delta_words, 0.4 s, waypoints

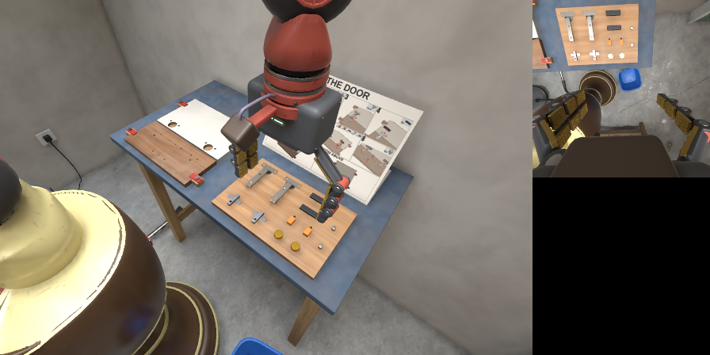R 32 320 247, 0 100 0, 78 0 -63, 132. Base. Camera 642, 2 76 65, 100 -2 0

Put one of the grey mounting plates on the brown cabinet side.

R down 104 tipaway 0 B500500500
